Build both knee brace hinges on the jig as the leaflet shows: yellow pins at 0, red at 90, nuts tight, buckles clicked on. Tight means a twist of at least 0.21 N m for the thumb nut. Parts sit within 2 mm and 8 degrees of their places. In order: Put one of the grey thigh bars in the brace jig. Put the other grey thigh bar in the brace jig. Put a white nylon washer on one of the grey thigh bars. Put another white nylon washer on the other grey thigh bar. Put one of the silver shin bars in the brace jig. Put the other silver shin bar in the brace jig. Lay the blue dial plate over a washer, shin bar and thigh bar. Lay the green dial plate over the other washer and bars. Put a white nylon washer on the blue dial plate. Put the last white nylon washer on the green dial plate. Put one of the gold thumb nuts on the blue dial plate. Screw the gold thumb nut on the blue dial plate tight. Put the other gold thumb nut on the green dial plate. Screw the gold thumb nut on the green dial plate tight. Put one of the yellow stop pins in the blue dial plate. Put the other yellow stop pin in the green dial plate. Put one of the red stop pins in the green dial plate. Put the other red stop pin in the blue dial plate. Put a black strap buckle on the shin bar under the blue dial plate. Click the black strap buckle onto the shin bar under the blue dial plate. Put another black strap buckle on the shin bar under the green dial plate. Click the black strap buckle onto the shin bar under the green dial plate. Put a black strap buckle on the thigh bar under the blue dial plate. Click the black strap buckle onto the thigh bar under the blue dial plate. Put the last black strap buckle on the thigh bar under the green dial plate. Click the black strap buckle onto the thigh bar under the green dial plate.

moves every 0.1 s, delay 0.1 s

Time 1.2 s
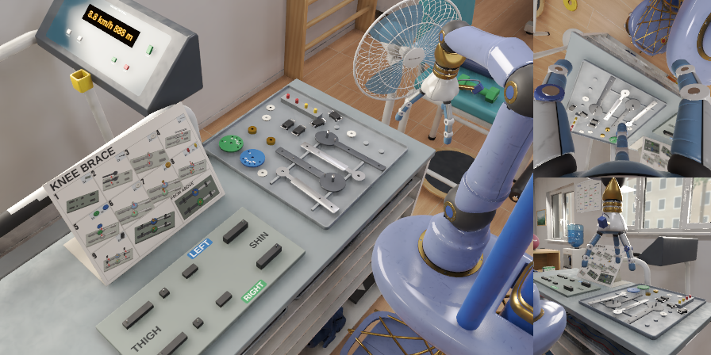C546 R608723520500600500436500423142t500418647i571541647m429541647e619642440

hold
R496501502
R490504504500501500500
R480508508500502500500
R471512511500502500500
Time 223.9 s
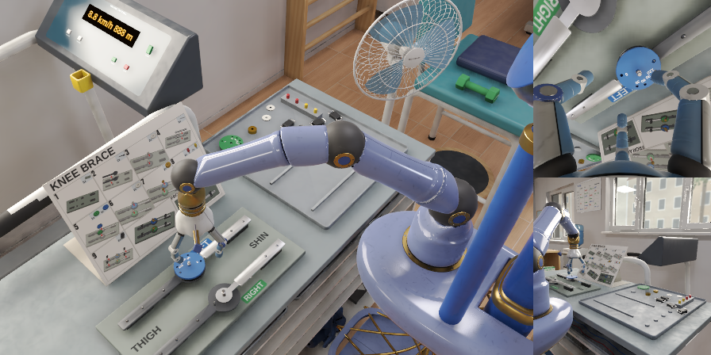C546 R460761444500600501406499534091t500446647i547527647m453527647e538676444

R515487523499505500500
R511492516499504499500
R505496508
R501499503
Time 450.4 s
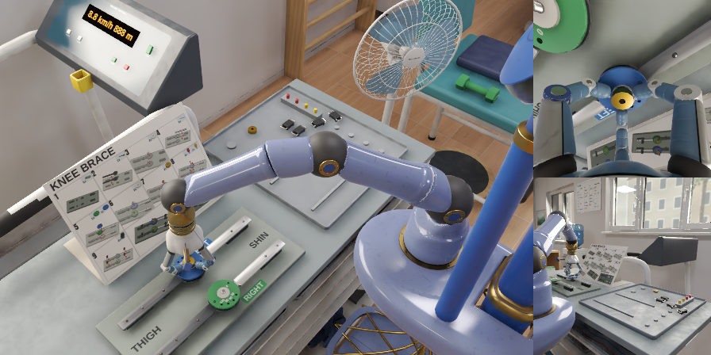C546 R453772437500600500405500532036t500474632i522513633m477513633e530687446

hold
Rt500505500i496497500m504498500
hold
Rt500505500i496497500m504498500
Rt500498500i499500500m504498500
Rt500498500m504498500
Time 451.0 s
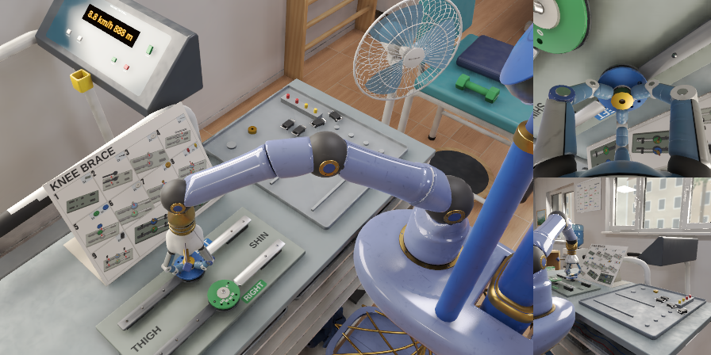C546 R453772437500600500405500532028t500478633i519511633m482511633e530687446

Ri500500499m504497500
Rt500502499i496498498m502499498
Rt500504498i494496496m504498496
Ri494497497m503498497
Rt500502499i496498498m502499498
Rt500502499i496497498m503499498
Ri495497498m504498498
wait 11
R500499500500502500500
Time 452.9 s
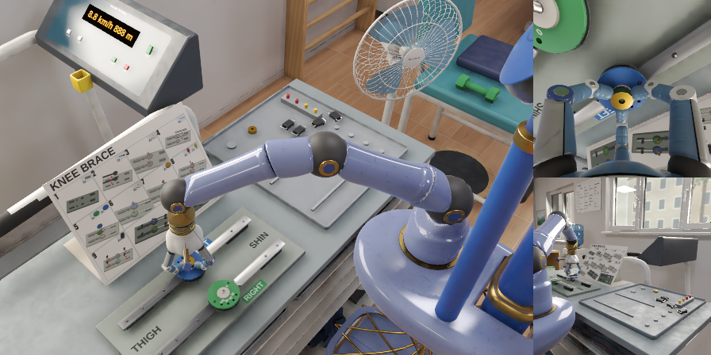C546 R453772437500600500405500532026t500478632i518511633m483509632e530687446

R500499500500507500500
R501499500500510500500
R501499500500511500500
R500499500500511500500
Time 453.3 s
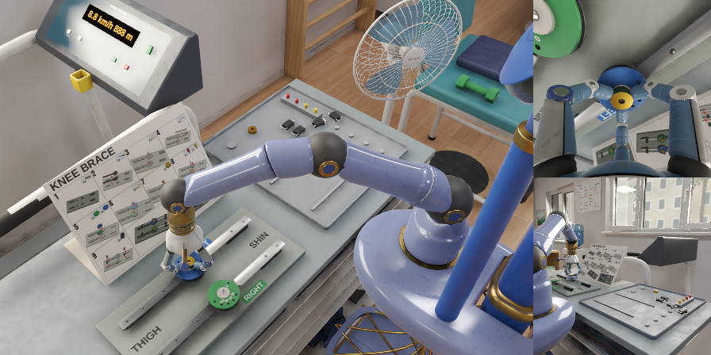C546 R453772437500600500408500540026t500478632i518510633m483510632e530687445

R500499500500510500500m503497498
R501499500500510500500i495499498
R501499500500511500500t500503499m503496498
R500499501500511500500i494500497m503495497
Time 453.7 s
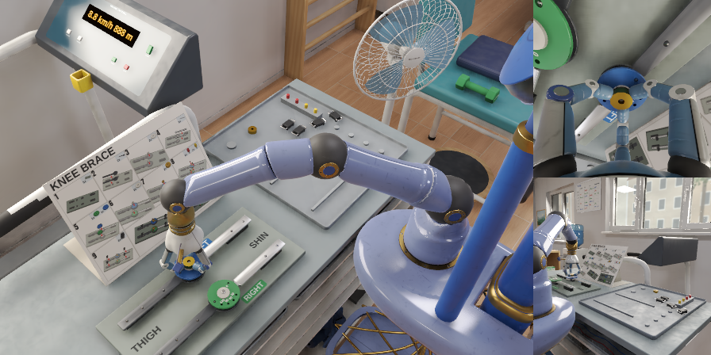C546 R453772437500600499416501554025t500478632i518509632m484511632e530687444

R500500501500511500500t500503499i493500497m504494497
R501500500500511500500i492500496
R501499500500511500500t500504498
R500499500500511500500
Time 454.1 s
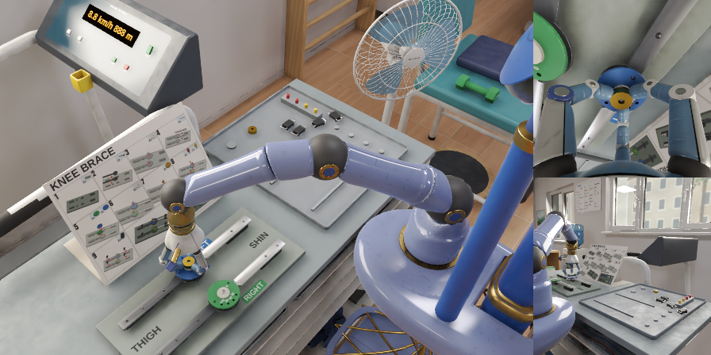C546 R453772437500600499426501567025t500478632i519509632m484511632e530687444

R500499500500511500500i491501496
R500500500500511500500m503492496
R501500501500510500500
R501499500500507501500i494499498m502491497
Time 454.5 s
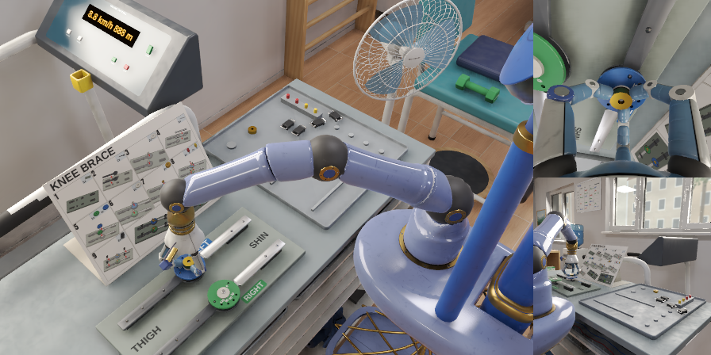C546 R453772436500600499438501578025t500478632i517511632m485512632e530687443

R500499500500504501500
R500499500500504500500
R500500500500504500500
R500500500500504500500
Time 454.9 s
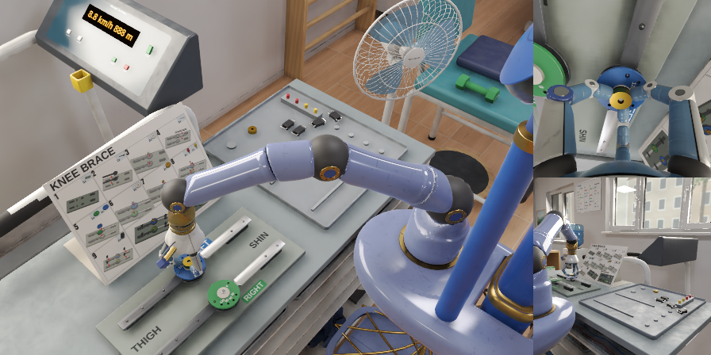C546 R453772436500600499444501583025t500477632i516511632m484510632e530686442

R500500500500504500500
R500500500500504500500
R500500500500504500500
R500500500500505500500
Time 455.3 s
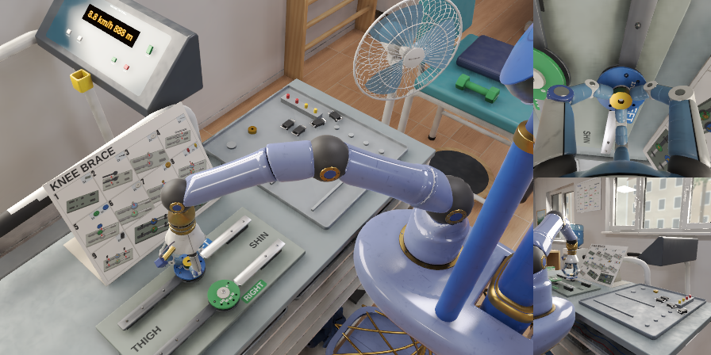C546 R453772436500600499449501586025t500478632i517511632m483508632e530686442

R500500500500508500500
R500500500500510500500
R500500500500496500500
R500500500500492500500
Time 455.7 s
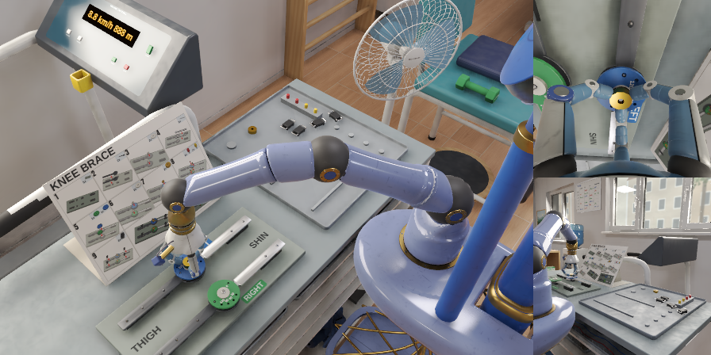C546 R453772436500600499458501591025t500478632i517510632m483508632e530686442

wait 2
Ri495498498m505496497
Rt500502499i498499499m502498499
Rt500501500i499500500m500499500
Rt500499500i501501500m499500500
Rt500498500i501501500m498500500
Rt500497500i502502500m498501500
Rt500497500i502502500m497501500
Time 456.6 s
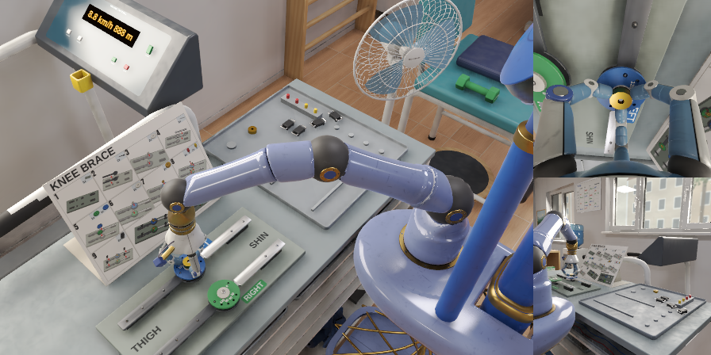C546 R453772436500600499452501588028t500476632i518511633m481509632e530686442

Ri503502500m497502500
Rt500499500i503501500m497503500
hold
Rt500501500m499502500
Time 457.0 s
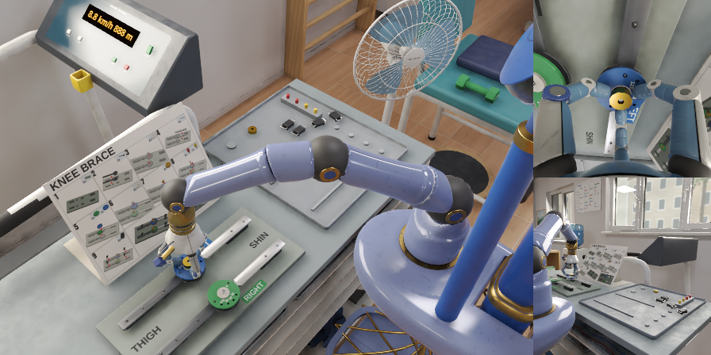C546 R453772436500600499452501588035t500473632i521513633m478511632e530686442

hold
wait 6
R500499500500493500500
R500499500500480500500
R501500500500472500500
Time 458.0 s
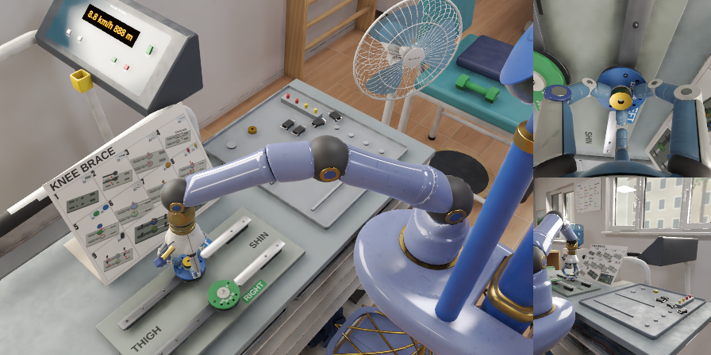C546 R453772436500600499448501586035t500474632i522513633m477512632e530686442

R501500500500470500500
R500500501500470500500
R500500501500469500500
R500500500500476500500
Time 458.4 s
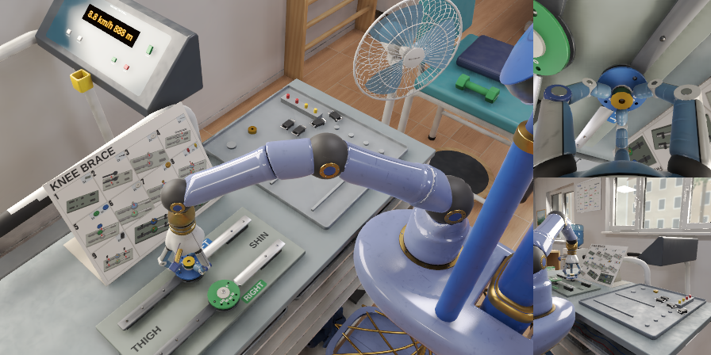C546 R453772437500600499417500555035t500474632i522513633m477512632e530686444

R500499500500489500500
hold
hold
hold
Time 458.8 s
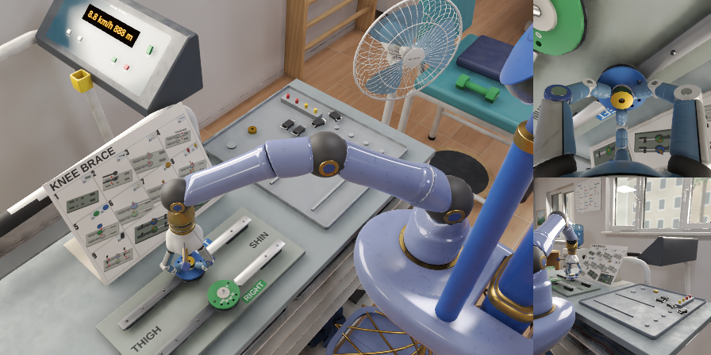C546 R453772437500600499407500536035t500474632i522513633m477512632e530687446

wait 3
Rt500505500i496497500m504498500
hold
Ri496497500m504498500
R500500500t500498500i499500500m504498500
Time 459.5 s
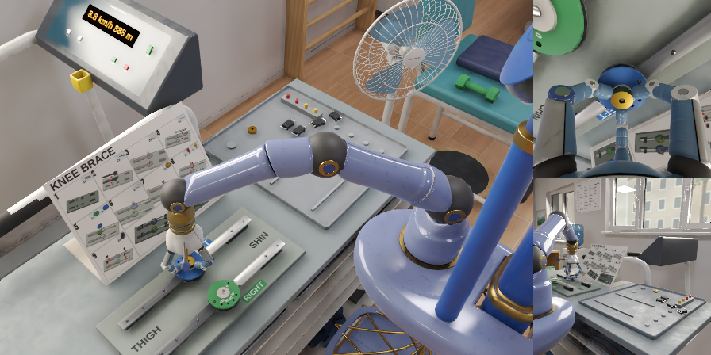C546 R453772437500600499407500536029t500478633i519511633m480511632e530687446

R500500500i500500499m504498500
Rm504498500
Rt500502499i497498498m502499498
Rt500506498i492495496m506497496
Rt500509496i487493493m510494493
Ri490494494m509495494
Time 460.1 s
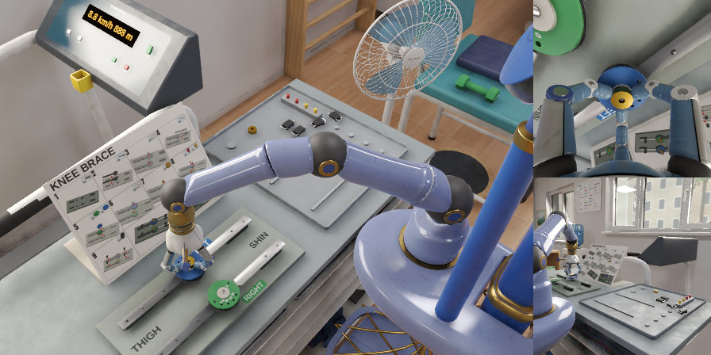C546 R453772437500600499407500536025t500478632i518511632m484509632e530687445

Rt500506497
hold
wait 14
R500499500500502500500
R500499500500507500500
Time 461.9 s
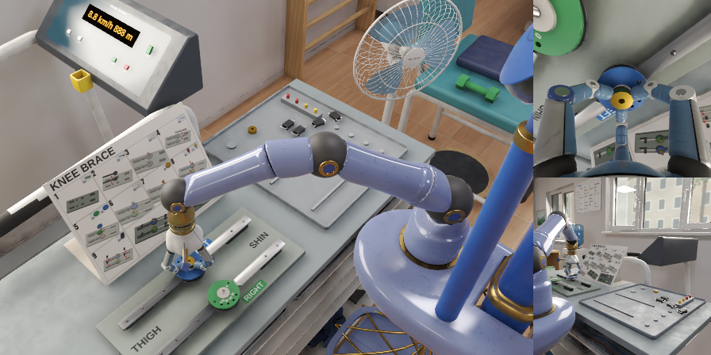C546 R453772437500600499407501536024t500478632i518511632m484508632e530687445

R501500500500510500500
R501499500500511500500
R500499500500511500500
R500499500500511500500i489496494
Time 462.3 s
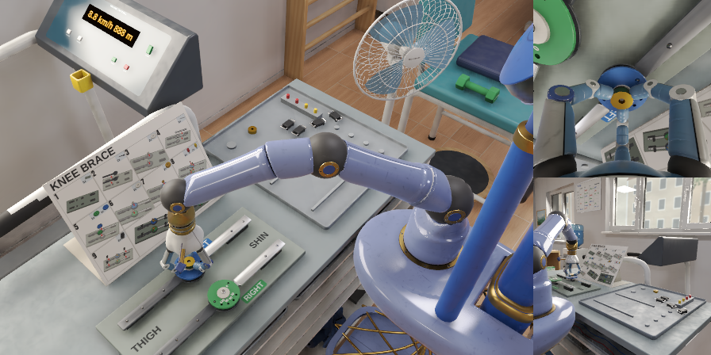C546 R453772437500600499413501550024t500478632i518509632m485510631e530687445

R500499500500511500500t500507496i487496493m509493494
R500499500500511500500t500508495i485496492m510491493
R500499500500511501500t500509495i485496491m510490492
R500499500500509501500
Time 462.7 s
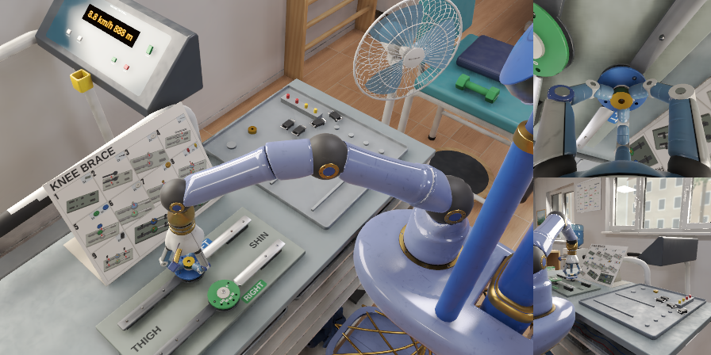C546 R453772437500600499422501563023t500479632i519508632m486511631e530687444

R500499500500506500500i484497491
R500499500500504500500
R500499500500504500500
R500499500500505500500i484498491m509489492
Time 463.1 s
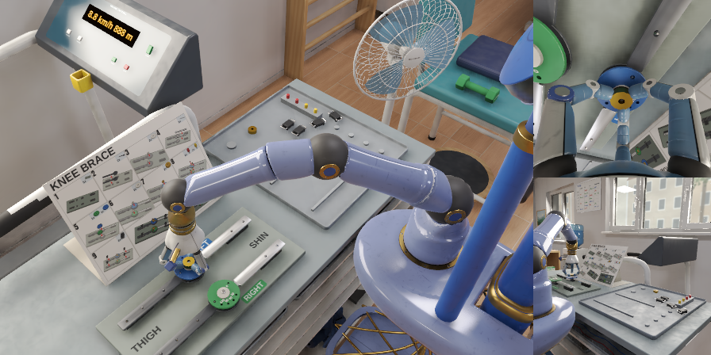C546 R453772437500600499428500569023t500479632i519508632m486511631e530686444

R500499500500505500500
R500499500500504500500m508488492
R500499500500504500500
R500499500500504500500i483499491m508487492
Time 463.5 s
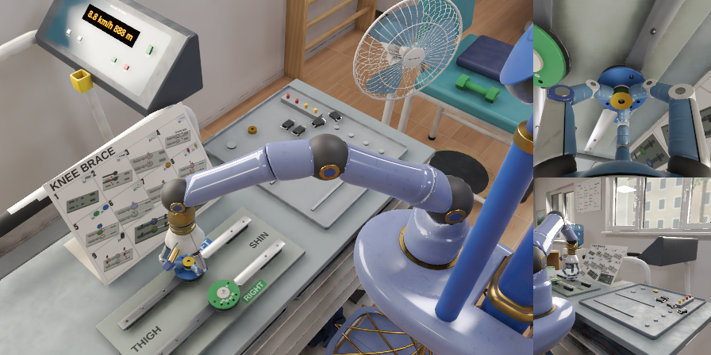C546 R453772437500600499432501573023t500479632i519508632m486510631e530686443

R500500500500498500500
hold
R500499500500500500500
hold
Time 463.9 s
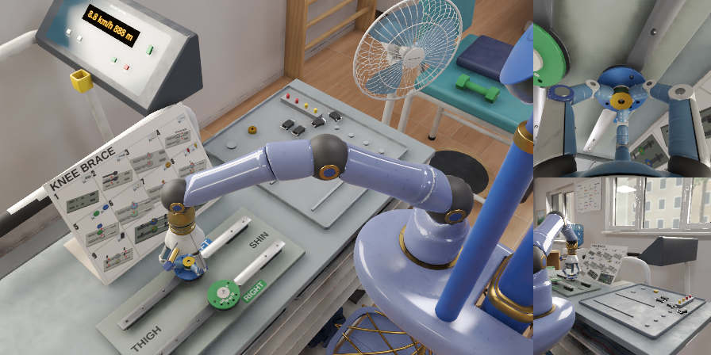C546 R453772437500600499431501572023t500479632i518509632m485509631e530687443

hold
R500500500500500500500t500504498i492499496m505494496
Rt500500499i500499500m501500500
Rt500499500i501500500m499500500
Rt500499500i501501500m499500500
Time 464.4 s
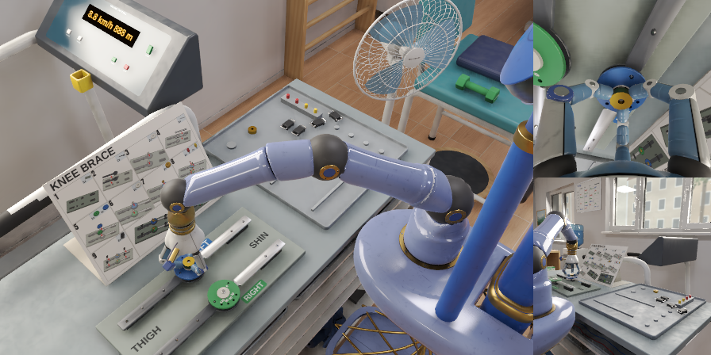C546 R453772437500600499430501572025t500477632i519508632m485511632e530687443

Rt500498500i501502500m498500500
Rt500497500i501502500m498500500
Rt500496500i502502500m497501500
Rt500499500
Ri502502500m496502500
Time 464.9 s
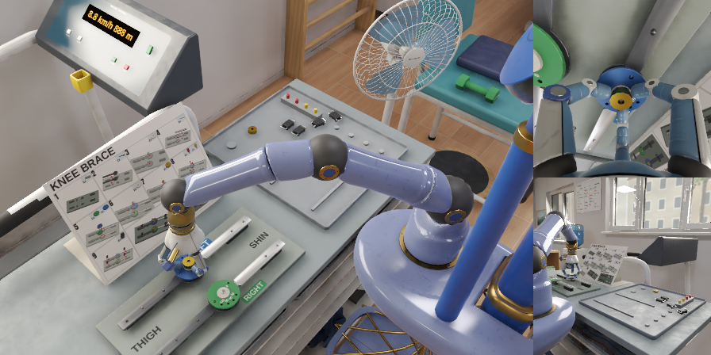C546 R453772437500600499431501572031t500474632i521510632m482511632e530687443

Ri501502500
hold
hold
hold
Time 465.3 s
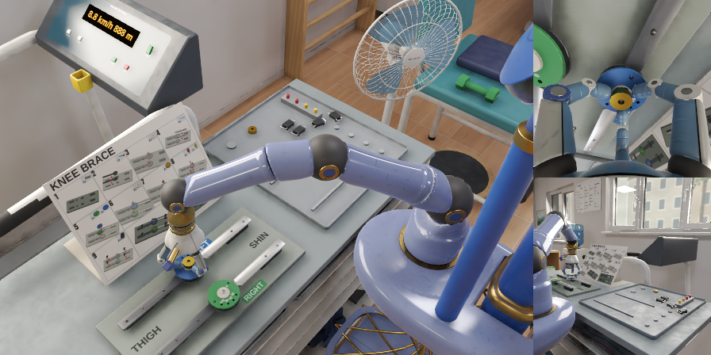C546 R453772437500600499431501572035t500474633i522512632m478513632e530687443

hold
hold
hold
Rt500500501
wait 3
R501499500500495500500
R501499500500487500500
R500500500500482500500
R500500501500481500500
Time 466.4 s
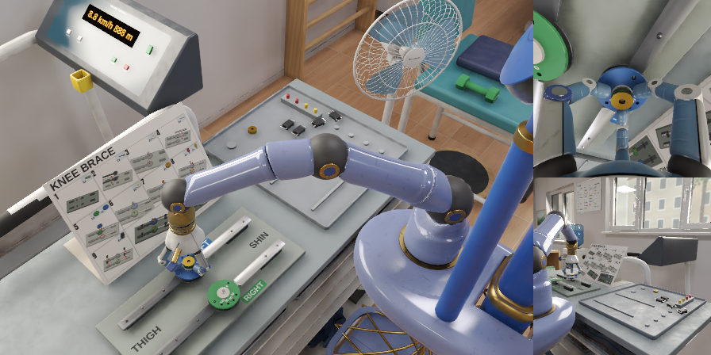C546 R453772437500600499422501563035t500474633i522512632m478513632e530686444

R500500501500480500500
R500499500500480500500
R500500500500485500500
R501500500500493500500
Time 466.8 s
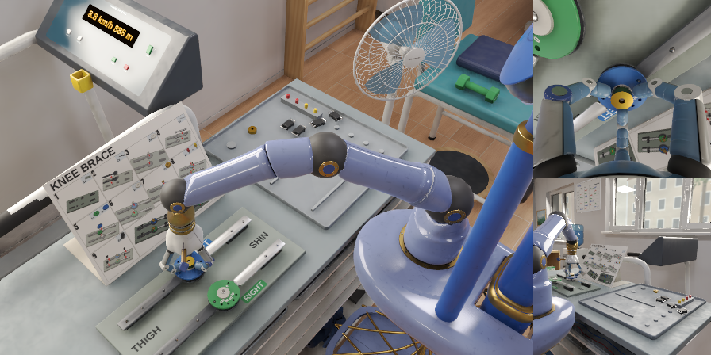C546 R453772437500600499407501537035t500474633i522512632m478513632e530687445

hold
hold
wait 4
Rt500505500i496498501m504497501
hold
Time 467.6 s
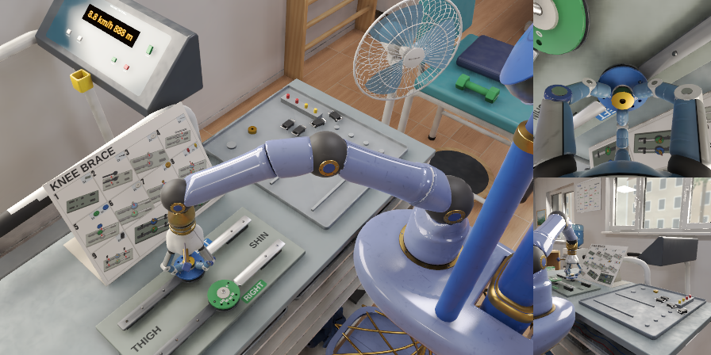C546 R453772437500600499406501534035t500474633i522512632m478513632e530687446

Rt500505500i496498500m504497500
Rt500501500i500500499m505497500
Rt500498499m505497499
Rt500499499i498499499m501500499
Rt500506496i489494494m508495494
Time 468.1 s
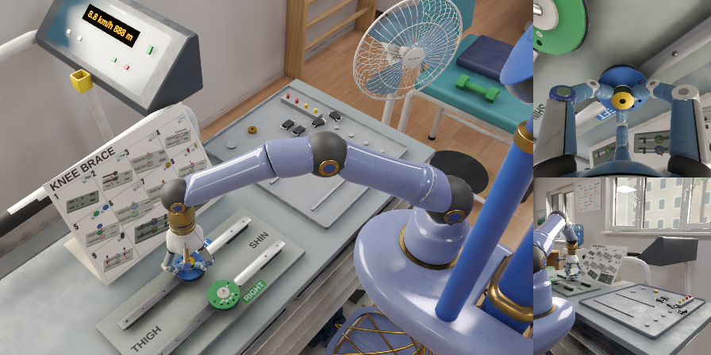C546 R453772437500600499406500534028t500477633i521512633m484509633e530687446

Rt500511494i484491490m513492490
Rt500509495i486492491m512493491
Rt500510494i485491490m513492490
Rt500512493i483490488m515491488
Ri482490487
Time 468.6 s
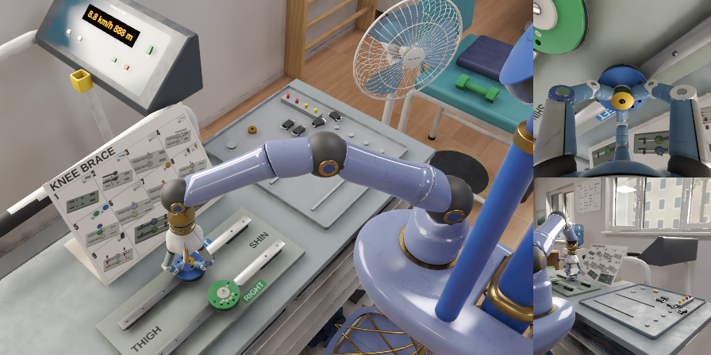C546 R453772437500600499406501534018t500481630i516509631m488507630e530687446

Rt500512494i484491489m514492490
Rt500512493i484490488
Ri483490488m515491489
Rt500513492
hold
hold
Rt500514491i481489485m516490486
Rt500515490i480488484m518489485
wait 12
R500499500500502500500
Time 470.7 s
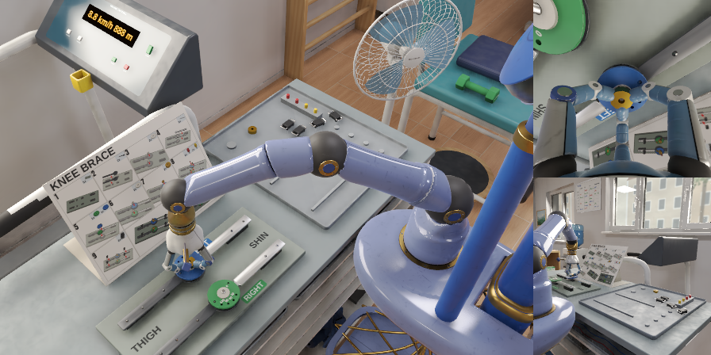C546 R453772437500600499406501534016t500482631i514509630m489507630e530687446

R500499500500507500500
R500499500500510500500
R501499500500511500500
R500499499500511500500
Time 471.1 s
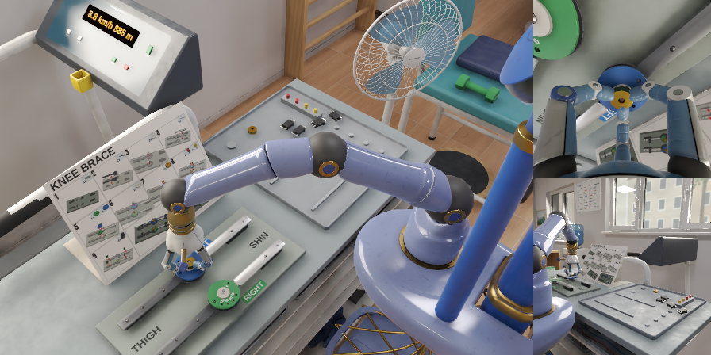C546 R453772437500600499410501544016t500482631i515508630m490508630e530687445

R500499499500511500500
R500499500500511500500
R500499500500512500500i477491483m514487485
R500499500500512500500
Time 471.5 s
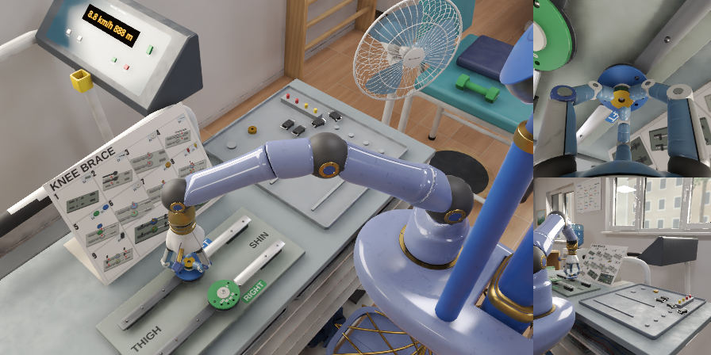C546 R454772437501600499418501557016t500482631i517507631m492509629e530687445

R500499500500510500500
R500499500500507500500
R500499500500505500500
R500499500500505500500i476493482m513486485
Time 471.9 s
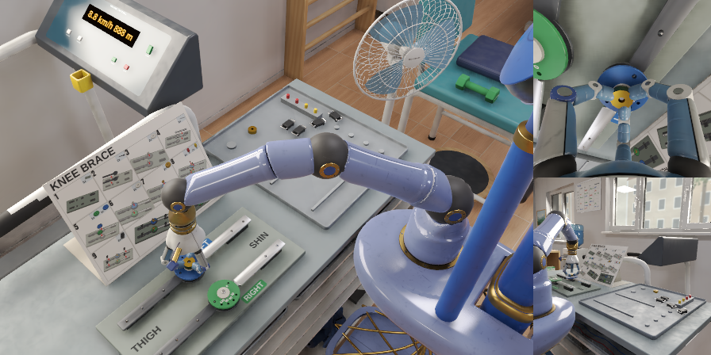C546 R454772437500600499425501567016t500482631i517507631m492509629e530686444

R500500500500500500500
hold
Rm512485485
hold
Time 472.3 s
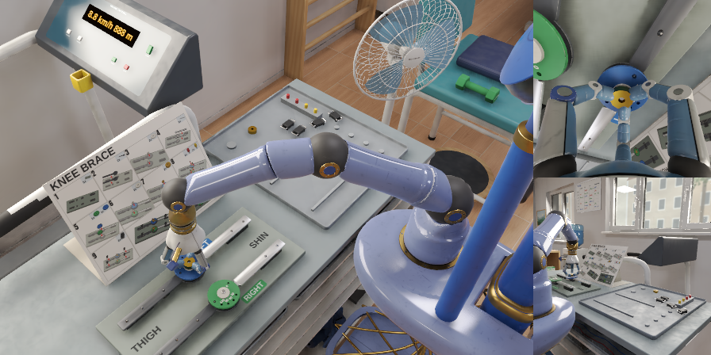C546 R454772437500600499425501566016t500482631i516508630m491508629e530686444

hold
Rt500513492i481492487m512489489
Rt500505497i492497496m504495496
Rt500499500i500499500m500500501
Rt500499500i500501500m499500500
Rt500498500i500501500m499500500
Ri500501499m498500499
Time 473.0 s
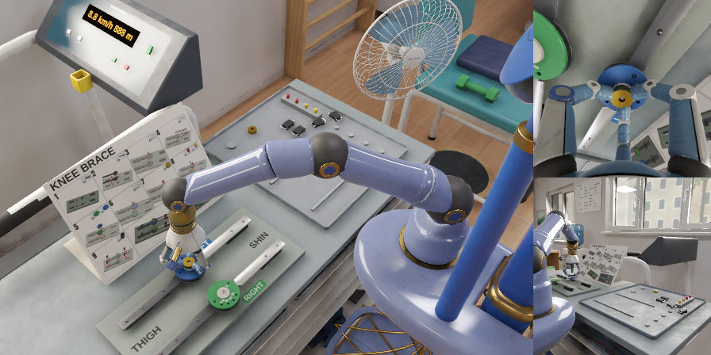C546 R454772437500600499426501567020t500480632i518509632m490510630e530686444

R501500500500500500500t500495500i503502499m494502499
Rt500493500i505504500m488504501
Rt500496500i506505501m487504502
Rt500499501i503503502m492502503
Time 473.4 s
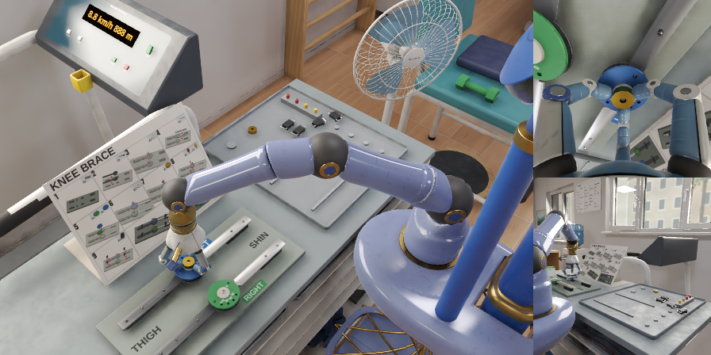C546 R454772437500600499426501567032t500474632i522512631m482512630e530686444

Ri500500501m497500502
Rm500499501
hold
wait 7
R499499499501495500500
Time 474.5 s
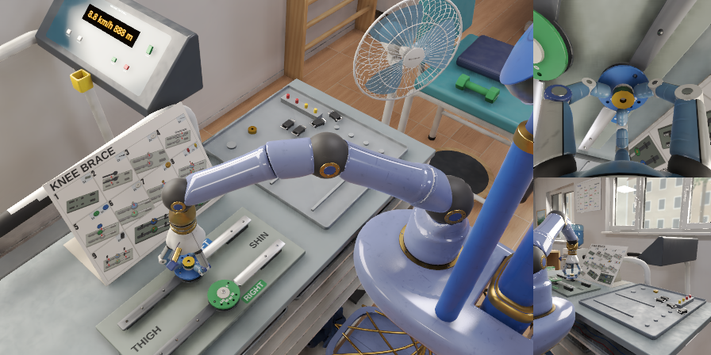C546 R454772437500600499426501567036t500474633i523513632m477513633e530686444

R499498498502491501500
R498498498501489501500
R498498498500490500500
R499499499500494500500
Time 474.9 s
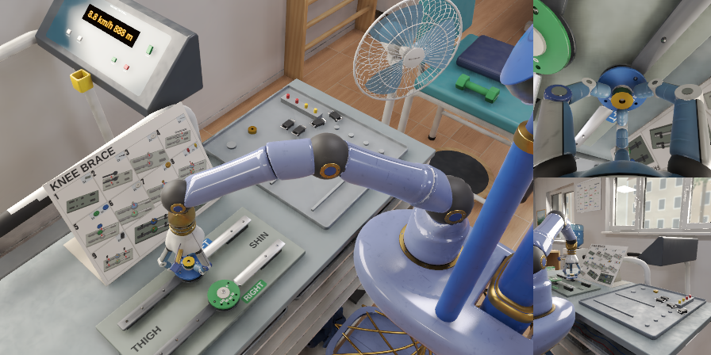C546 R453772436500600500417500556036t500474633i523513632m477513633e530686444

hold
hold
Rt500503500i498499500m502499500
Rt500505500i496498500m504498500
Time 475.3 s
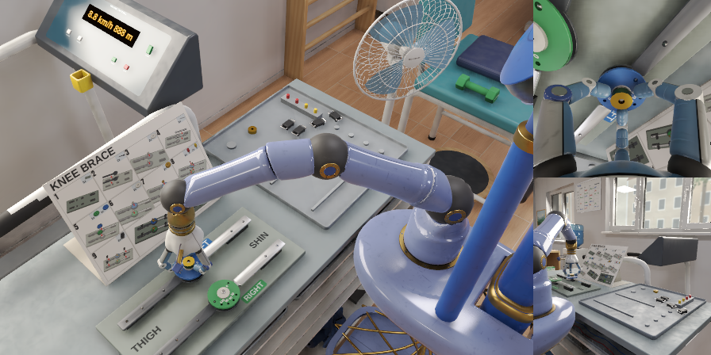C546 R453772436500600500416500554036t500474633i523513632m477513633e530686444

Rm504498500
Rt500504500i496498500m504498500
Rt500498500i496498500m504497500
Rm500499500
Rt500502498i498499498m503498498
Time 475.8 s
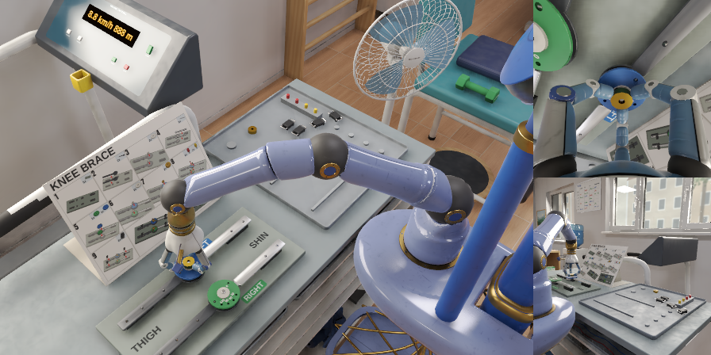C546 R453772436500600500416500554028t500477633i518510633m482511633e530686444

Rt500507496i493496495m508496494
Rt500509495i490494493m511494492
Rt500506497i492496495m509495495
hold
hold
Rt500506497i492496495
Ri491496495m509495495
hold
Rt500507497m509494494
Ri491495495
Rt500507496m510494494
Ri490495494
hold
Rm510493493
Rt500507496
Rt500508496i489494493m511493493
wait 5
R500498500
hold
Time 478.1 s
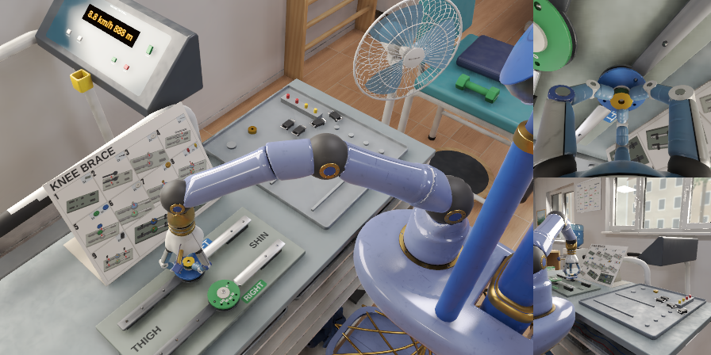C546 R453772436500600500416500554024t500479632i517510632m483510632e530686444

hold
R500499500500502500500
R500499500500504500500
R501499500500505500500
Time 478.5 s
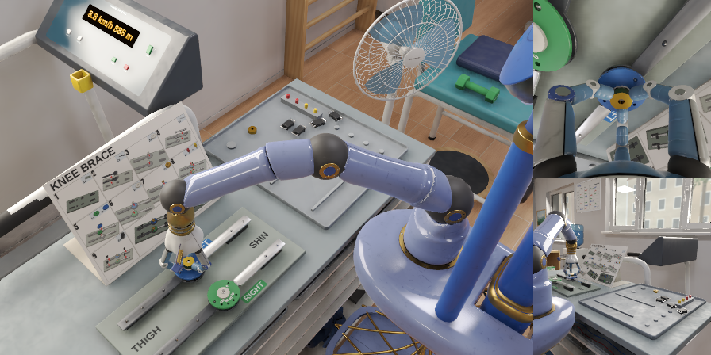C546 R453772436500600500416500555024t500479632i517509632m483510632e530687444

R501499501500506500500
R500499500500506500500
R500499500500505500500
R501499500500505500500t500508495i488496493
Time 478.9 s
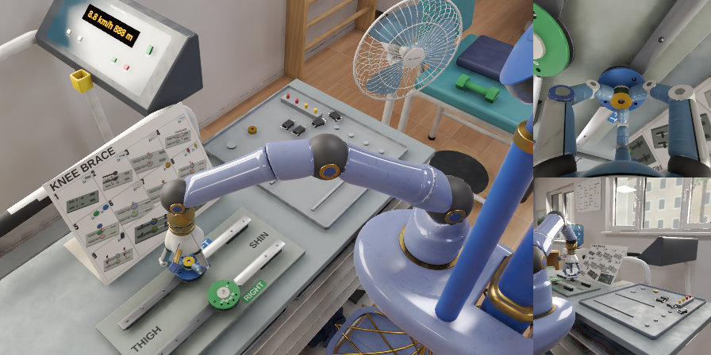C546 R453772436500600500421500561024t500479632i517509632m484511632e530687443

R501499500500505500500
R500499500500506500500
R500499500500506500500i488497493m509490493
R500499500500505500500
